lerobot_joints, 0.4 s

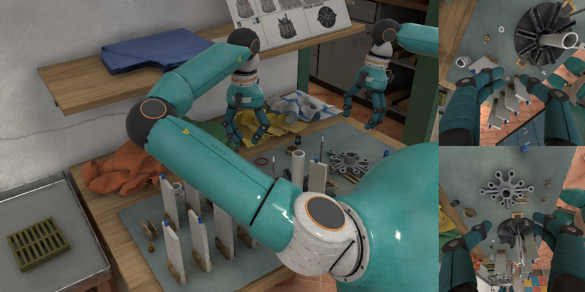R joints 98 94 -48 117 118 -90 -127, 428 -251 188, 0 26 -97, -100 0 0, 69, tips 0 -44 146, 12 42 147, -12 43 146. L joints 133 60 -75 101 -66 99 -74, 468 100 233, 0 0 -100, -83 -56 0, 26, tips 0 22 145, 12 -21 147, -12 -21 147. Torso joints 380. Base. Camera -257 574 753, 74 -41 -53, -51 -86 -6
{"right_j1.pos": 98.2, "right_j2.pos": 93.5, "right_j3.pos": -48.4, "right_j4.pos": 116.8, "right_j5.pos": 117.5, "right_j6.pos": -90.1, "right_j7.pos": -127.5, "right_grip.pos": 55, "right_thumb_x.pos": 0.0, "right_thumb_y.pos": -43.5, "right_thumb_z.pos": 145.6, "right_index_x.pos": 11.5, "right_index_y.pos": 42.5, "right_index_z.pos": 146.7, "right_middle_x.pos": -11.5, "right_middle_y.pos": 42.8, "right_middle_z.pos": 146.4, "left_j1.pos": 132.8, "left_j2.pos": 60.2, "left_j3.pos": -75.1, "left_j4.pos": 100.6, "left_j5.pos": -66.3, "left_j6.pos": 98.6, "left_j7.pos": -74.0, "left_grip.pos": 20, "left_thumb_x.pos": 0.0, "left_thumb_y.pos": 21.9, "left_thumb_z.pos": 145.0, "left_index_x.pos": 11.5, "left_index_y.pos": -20.9, "left_index_z.pos": 146.7, "left_middle_x.pos": -11.5, "left_middle_y.pos": -20.9, "left_middle_z.pos": 146.7, "t1.pos": 380.3, "forward.pos": 0.0, "left.pos": 0.0, "turn_left.pos": 0.0}

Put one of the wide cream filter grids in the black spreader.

{"right_j1.pos": 98.1, "right_j2.pos": 93.5, "right_j3.pos": -48.4, "right_j4.pos": 116.8, "right_j5.pos": 117.5, "right_j6.pos": -90.0, "right_j7.pos": -127.5, "right_grip.pos": 55, "right_thumb_x.pos": 0.0, "right_thumb_y.pos": -43.8, "right_thumb_z.pos": 145.6, "right_index_x.pos": 11.5, "right_index_y.pos": 43.1, "right_index_z.pos": 146.7, "right_middle_x.pos": -11.5, "right_middle_y.pos": 42.8, "right_middle_z.pos": 146.4, "left_j1.pos": 132.6, "left_j2.pos": 62.7, "left_j3.pos": -77.5, "left_j4.pos": 98.3, "left_j5.pos": -66.9, "left_j6.pos": 98.0, "left_j7.pos": -62.0, "left_grip.pos": 21, "left_thumb_x.pos": 0.0, "left_thumb_y.pos": 22.0, "left_thumb_z.pos": 145.0, "left_index_x.pos": 11.5, "left_index_y.pos": -21.5, "left_index_z.pos": 146.6, "left_middle_x.pos": -11.5, "left_middle_y.pos": -20.6, "left_middle_z.pos": 146.6, "t1.pos": 380.6, "forward.pos": 0.0, "left.pos": 0.0, "turn_left.pos": 0.0}
